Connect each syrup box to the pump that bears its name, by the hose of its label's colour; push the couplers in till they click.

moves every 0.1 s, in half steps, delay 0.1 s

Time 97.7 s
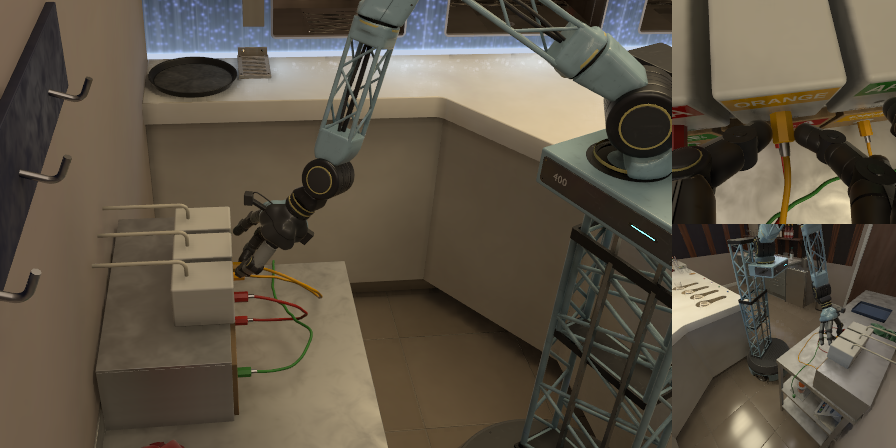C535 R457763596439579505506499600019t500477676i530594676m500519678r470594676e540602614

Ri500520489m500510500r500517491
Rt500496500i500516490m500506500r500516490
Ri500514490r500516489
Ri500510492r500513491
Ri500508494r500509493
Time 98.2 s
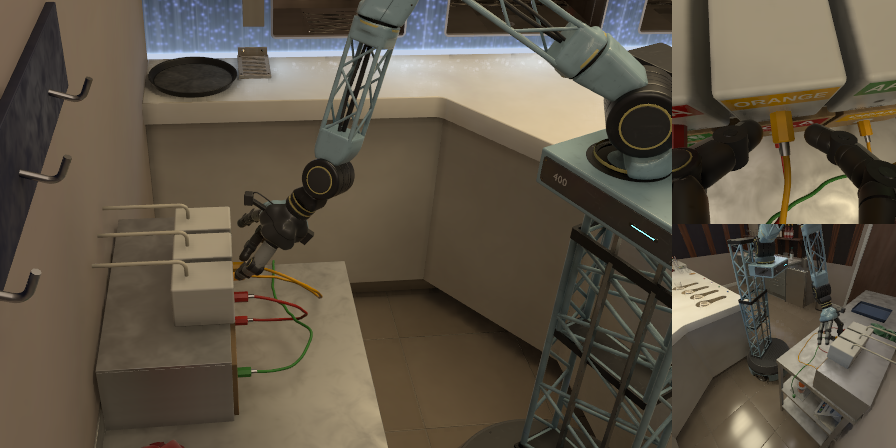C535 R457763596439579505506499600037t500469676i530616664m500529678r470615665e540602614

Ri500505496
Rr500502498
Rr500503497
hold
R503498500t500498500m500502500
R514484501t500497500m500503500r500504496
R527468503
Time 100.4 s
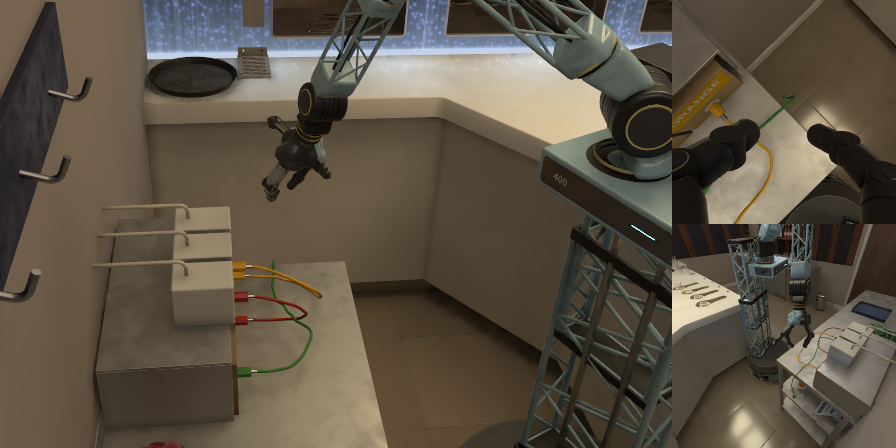C535 R474757663473593526570501572042t500466676i530624657m500532678r470622659e540598599

R487556607492540488500e432614476
R487564599491540490500e436620496
R488574590490540493500
R490586577489540494500
R491594570489538494500
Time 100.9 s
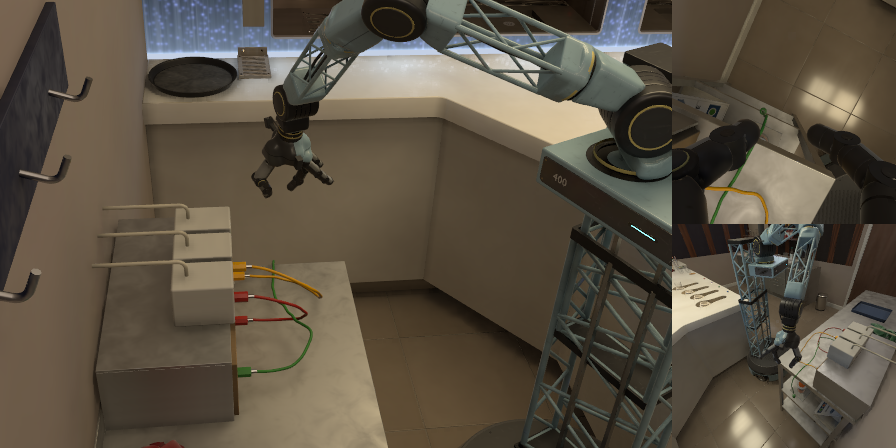C535 R472771685487596524588500547042t500466676i530624657m500532678r470622659e528621598

R494602552487536495500
R496604537489536497500
R499596523490532498500
R498584513492526500500
R498568507494516503500
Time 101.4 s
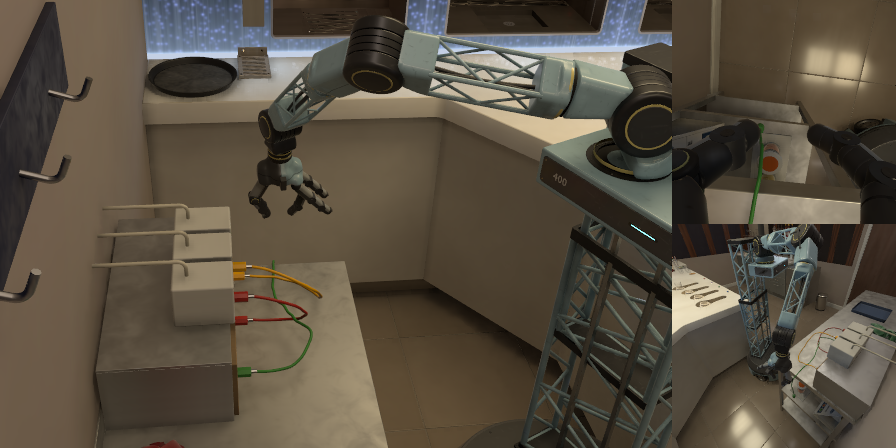C535 R471798695499599515599499516042t500466676i530624657m500532678r470622659e520656610

R501554501497508503500
R501530501
R499512499500502500500
R499500499
R501500499500500500500
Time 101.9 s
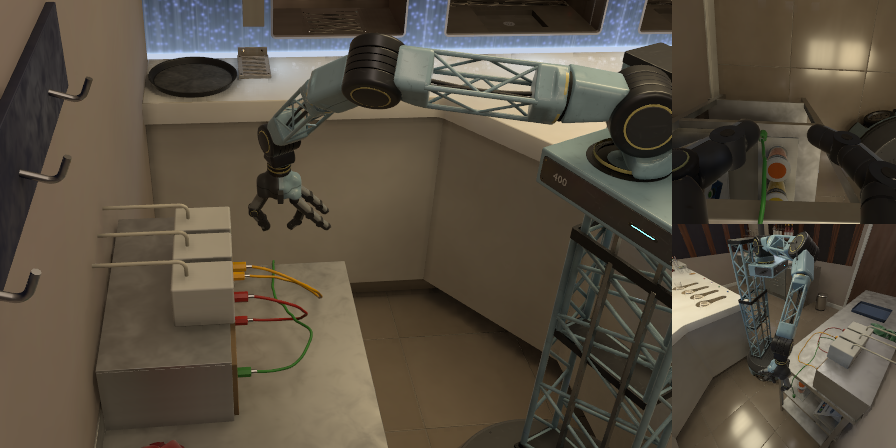C535 R470805696499599514599500511042t500466676i530624657m500532678r470622659e520662613

hold
hold
R501502499
R500510500e500512497
R500522500e500524497
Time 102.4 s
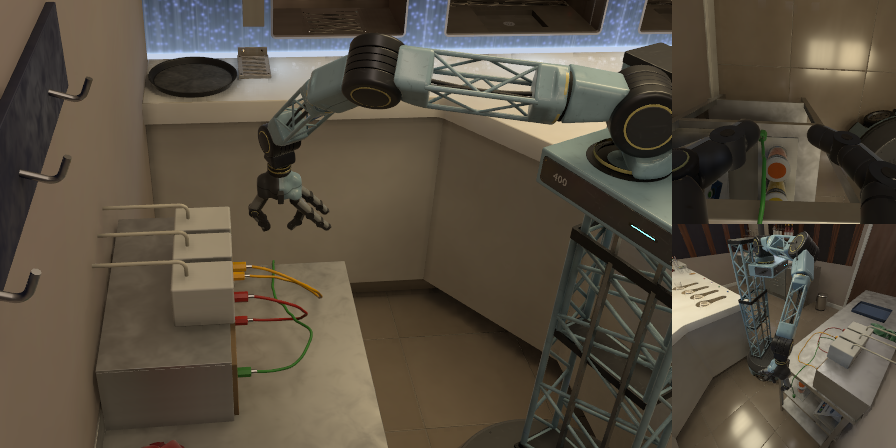C535 R471806695499599514599500512042t500466676i530624657m500532678r470622659e520662613

R500534500e500536497
R499542499e500542497
R501554499e500554500
R500560500e500558503
R500552500e500552500
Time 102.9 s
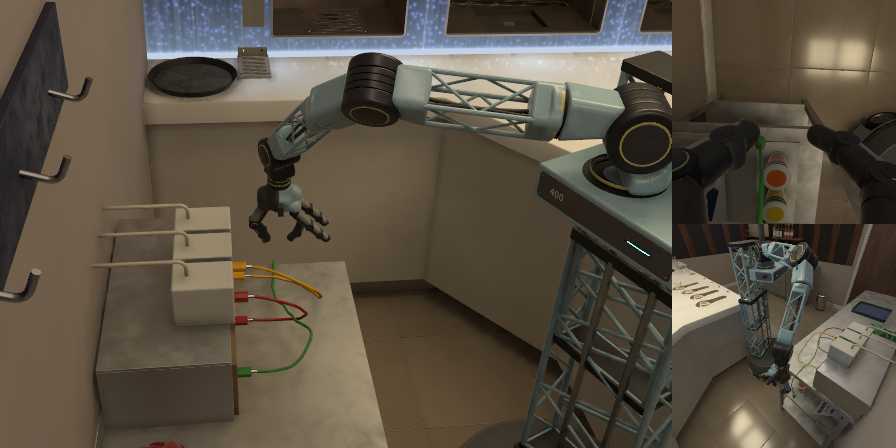C535 R471818695499599514599500512042t500466676i530624657m500532678r470622659e520675612

R500548500e500548500
R500544500e501542499
R501548499e501544501
R500548500e500548500
R500548500e500550500
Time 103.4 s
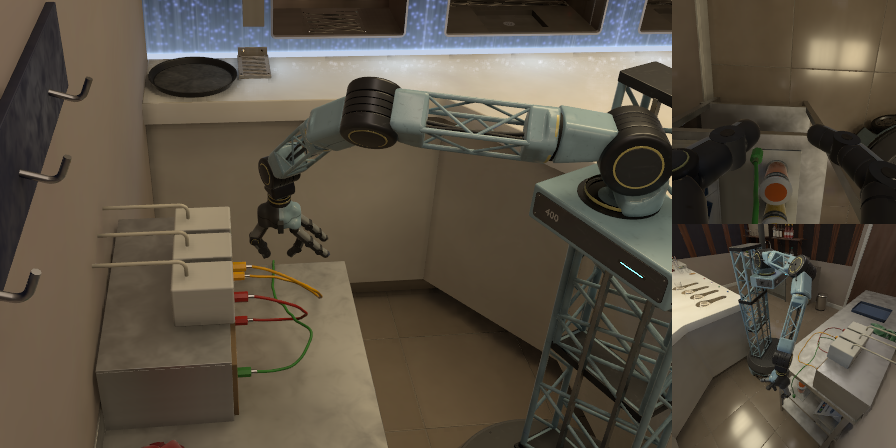C535 R471829695499599514599500512042t500466676i530624657m500532678r470622659e520684613

R500550500e501550499
R500548500e500548500
R501546499e500546500
R500544500e501542499
R500546500e500548500
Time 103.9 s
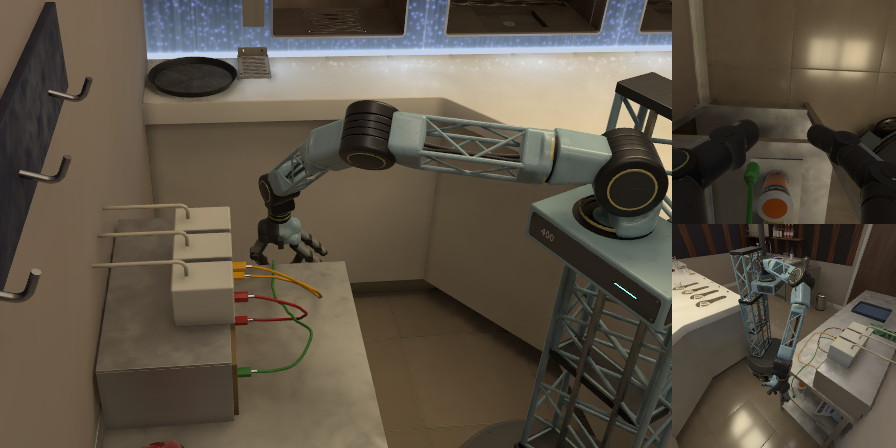C535 R471842695499599514599500512042t500466676i530624657m500532678r470622659e520698613

R500546500e501546499
R500538500e500540497
R500526500e500530494
hold
hold
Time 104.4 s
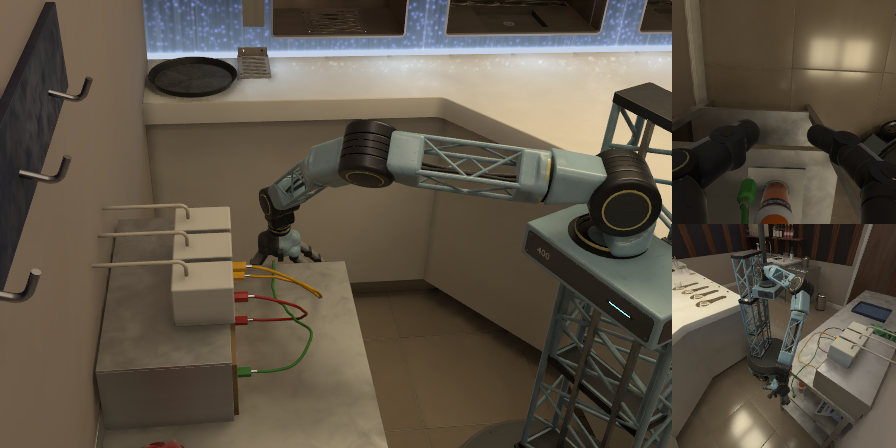C535 R471850695498599514599500512042t500466676i530624657m500532678r470622659e520707612

hold
hold
hold
hold
R496502490484504501500
R494502481472506502500
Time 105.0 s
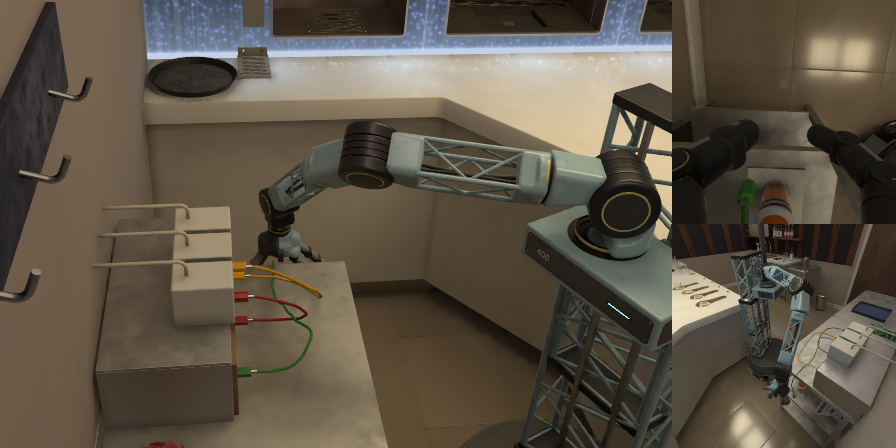C535 R471850695499599514599500512042t500466676i530624657m500532678r470622659e520707612

R492500480463508501500
R491500478460508501500
R490500477459508503500
R491500478459508505500
R492500477459508505500
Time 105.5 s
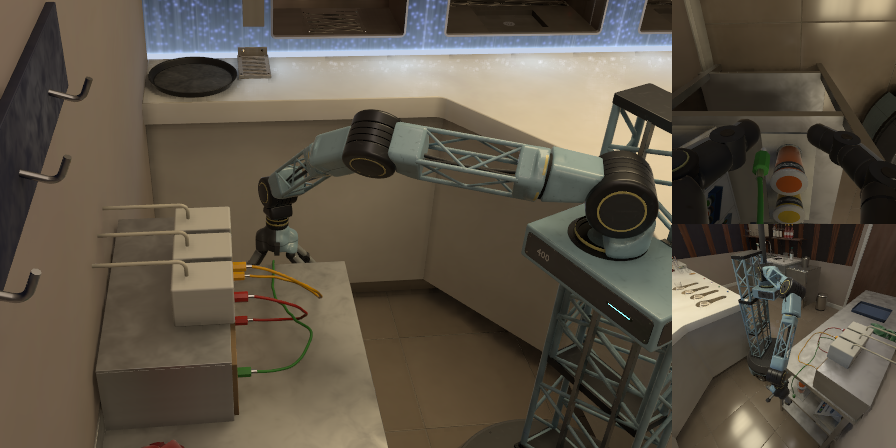C535 R468851690498599486600503505042t500466676i530624657m500532678r470622659e524709628

R491500476460508507500
R491502478460508507500
R492502477459508508500
R494502479459508508500
R494502479464508508500
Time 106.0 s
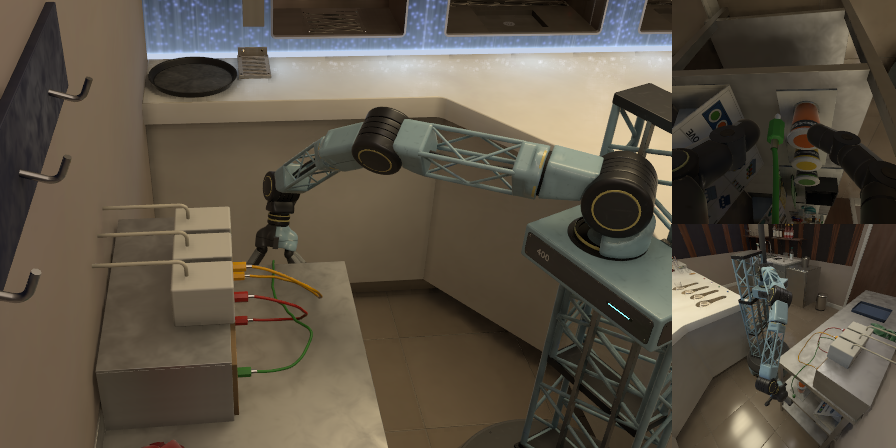C535 R466851682490587452599509495042t500466676i530624657m500532678r470622659e533720649

R496500487476506506500
hold
R499498499
hold
hold
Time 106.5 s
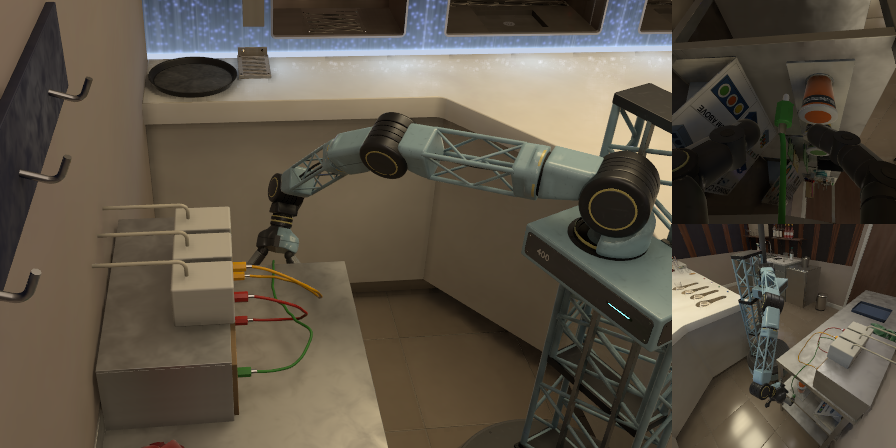C535 R465851680486580441599511490042t500466676i530624657m500532678r470622659e536724653

R499512490t500503500m500497500r500503497
R498522477t500505500m500495500
R496530466503500500500
R494530467t500505499i500499501m500492498r500502498
R495526474t500501500i500501500m500499500r500503497
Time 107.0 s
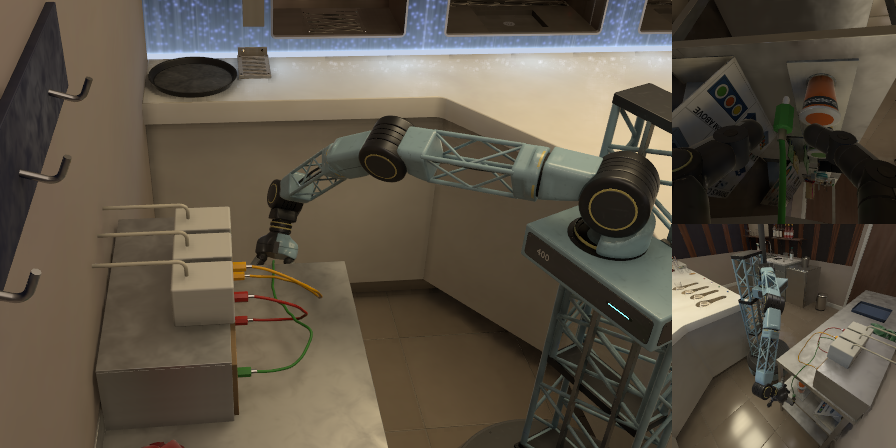C535 R465855676486580441599511490034t500470676i530624657m500528678r470621660e535725652

R498522480t500504499i500499501m500495499r500503497
R498510489t500500501i500500499m500502501r500505496
hold
Ri500504496m500503501
Rt500502500i500504496m500499500r500501499
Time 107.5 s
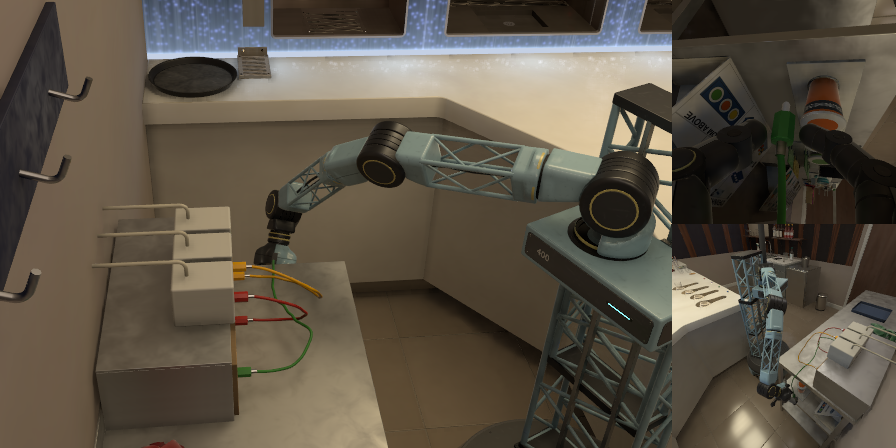C535 R464859672485580442599511490030t500472676i530620661m500525678r470623658e534727649

Rt500505500m500496500
Rt500506500m500495500
Rt500505500m500496500
Rt500506500m500496500
Rt500506500m500496500
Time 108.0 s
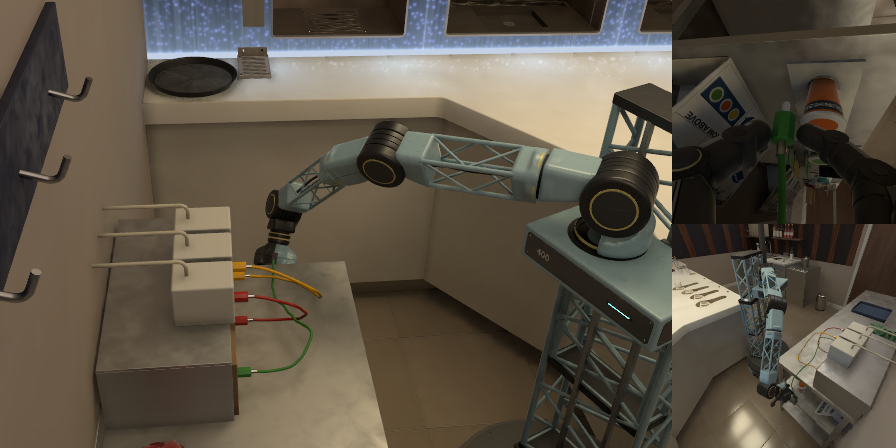C535 R464859672485580442599511490021t500477676i530620661m500521678r470625657e534727649

Rt500502500m500499500
Rt500508497i500503497m500486495r500497502
Rt500517492i500499500m500472487r500494505
Rt500524488i500496503m500462480r500493506
Ri500495504m500464480r500492506
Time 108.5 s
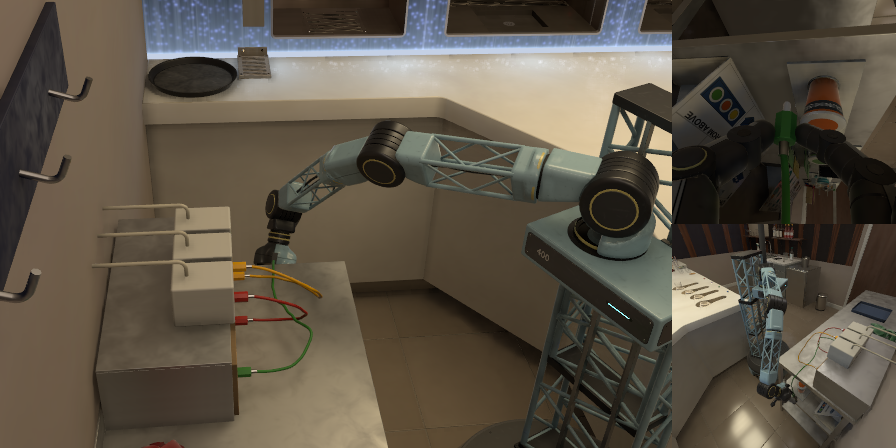C535 R464859672485580442599511490015t500481676i530617663m500519678r470621660e534727649

Rt500524489i500496503m500463480r500492506
Rt500523489i500498502r500492506
Ri500498501r500492505
Ri500498501r500492505
Rr500492505
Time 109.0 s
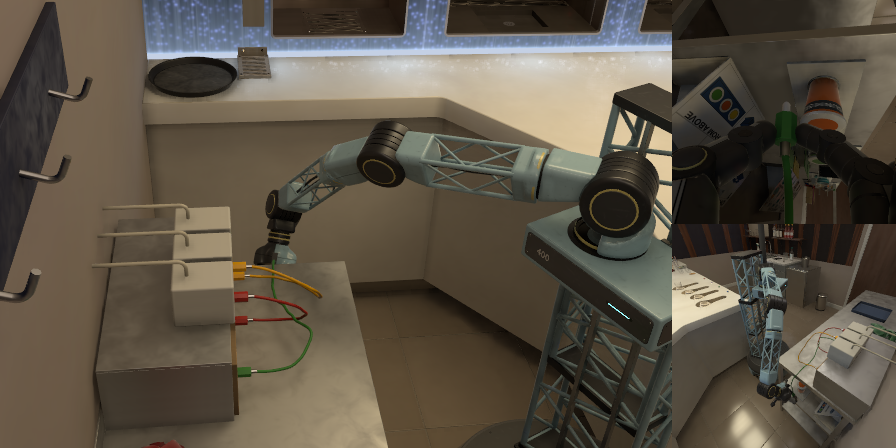C535 R464859672485580442599511490013t500482675i530607671m500519677r470608670e534727649

R501492507503498503500i500502499r500492505
R502478520507494507500
R504460531512488513500
R507444537519482518500
R507430537523478519500
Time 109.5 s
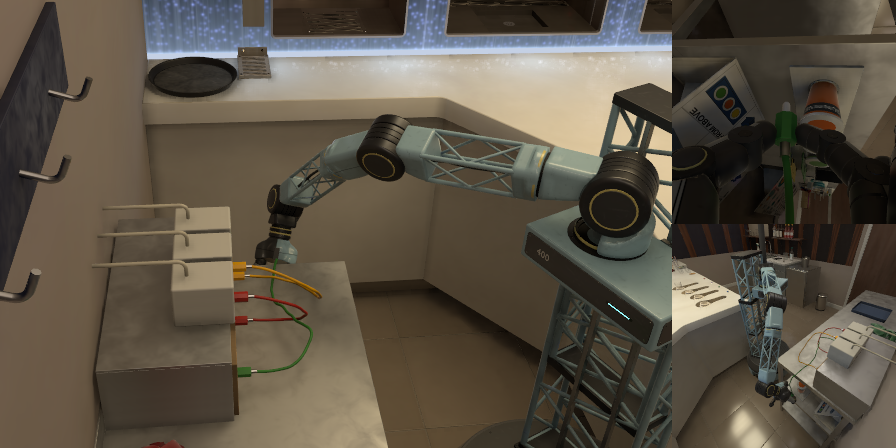C535 R464855675484582445599516495013t500482675i530606671m500519677r470599675e533722650

R507422531525478521500e491394478
R509418524525478521500e494390473
R509418519525478521500e500390473
R508416514525476521500e508390476
R509416510525476521500e512392475
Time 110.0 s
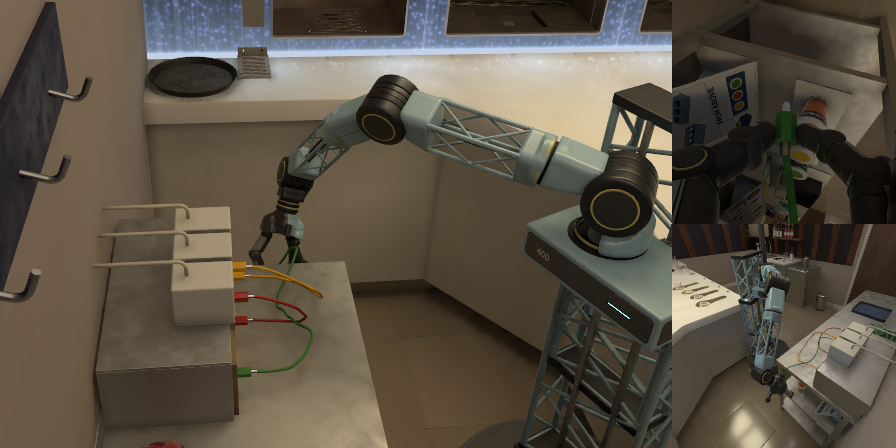C535 R466837683477588459593533518013t500482675i530607671m500519677r470599675e532695645

R508414503525476521500e517392474
R509414498525478521500e522394474
R507416493523478522500e528398477
R508416488523478522500e533400480
R508416485525478521500
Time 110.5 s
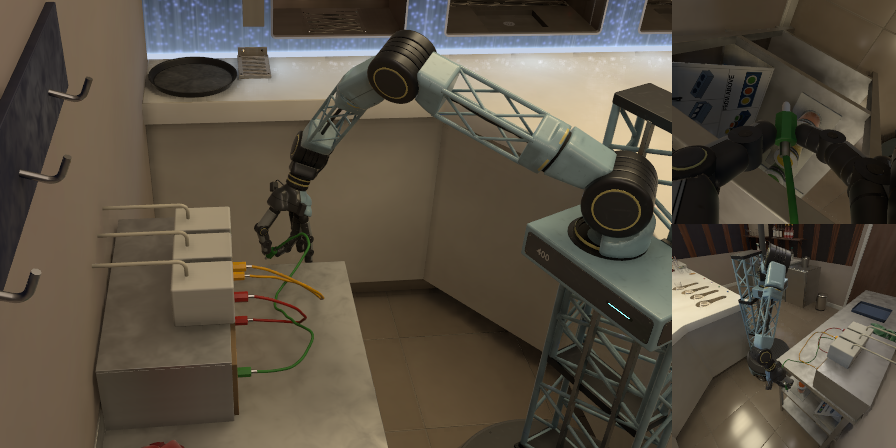C535 R468816684466590473579543544013t500482675i530607671m500519677r470599675e537668640

R509416481525478521500
R508418476523476522500
R508420473523476522500
R508422471522478521500
R509424465522478521500
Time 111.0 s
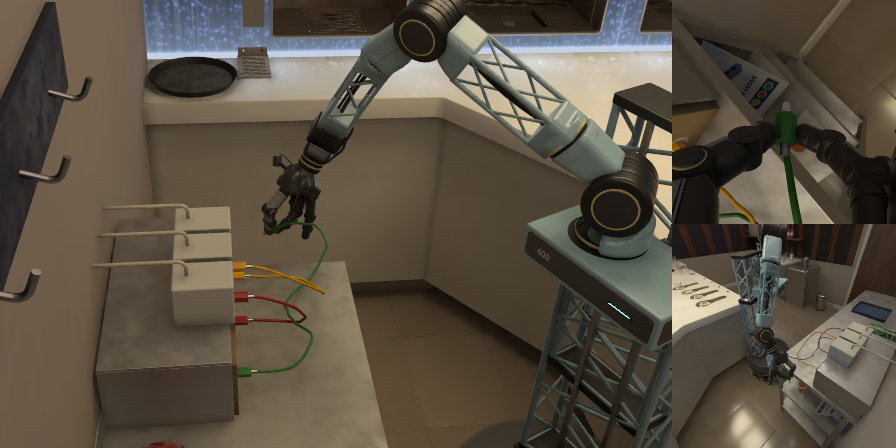C535 R470793679452586485557544569013t500482675i530607671m500519677r470599675e552641636

R507426458523476522500
R508430452523476522500e554434485
R508436447523478522500e540444466
R507444437523478522500e521454443
R504452431524476524500e511462435
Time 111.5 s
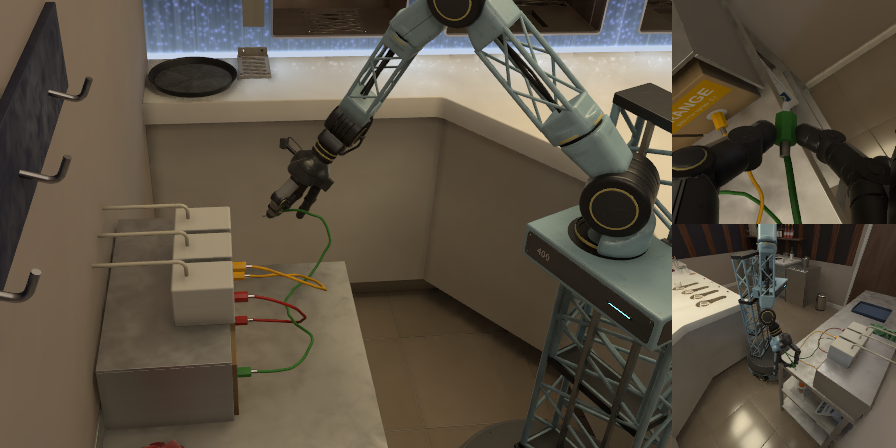C535 R471777669440579491537538585013t500482675i530607671m500519677r470599675e562627633

R504458428524476524500
R505466425523478522500
R505474422523478522500
R502480417524476524500
R501484418524476524500
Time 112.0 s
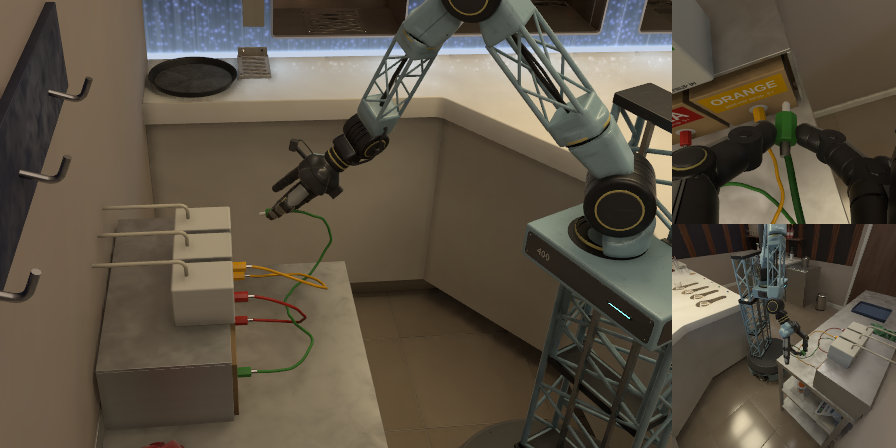C535 R472767651427568493512523596013t500482675i530607671m500519677r470599675e565619617

R498486418523478522500t500522490m500462479r500500499
R492490418523478522500
R485494419518482519500r500499500
R476500427512488513500r500496501
R471504442
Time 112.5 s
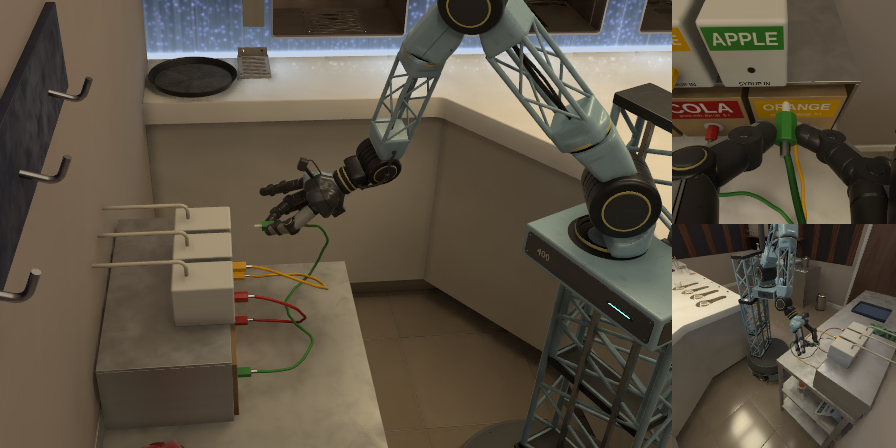C535 R471763631417556491491503600013t500482675i530607671m500519677r470598675e561620603

R471508459
R476506476
R486504491501500501500
hold
hold
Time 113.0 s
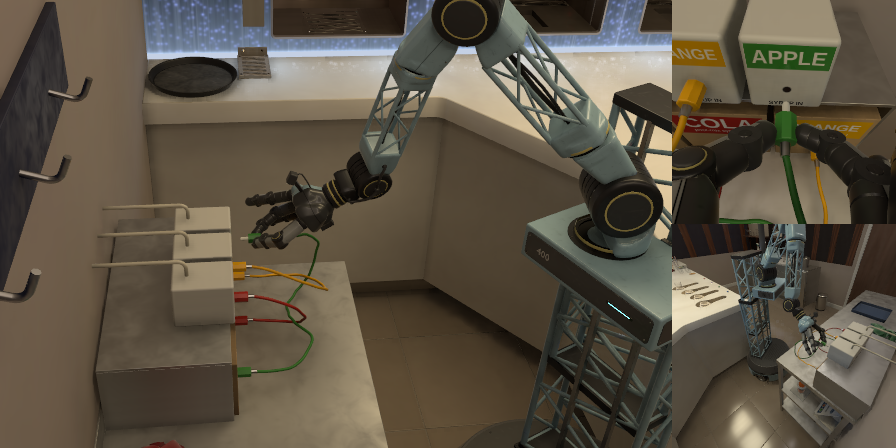C535 R464764621416553490489500599013t500482675i530607671m500519677r470594676e557622597

hold
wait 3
R493500498
R487500498500502497500e501498504
R485500498e503498503
R485498498500502497500
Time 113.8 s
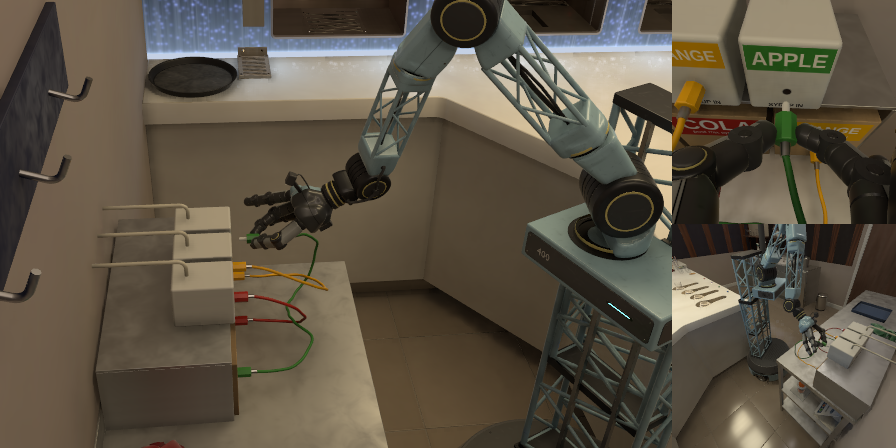C535 R463765621416554491489500599013t500482675i530607671m500519677r470594676e557622597

R487500498
R486498497
R489500500
R487500498
R487500498
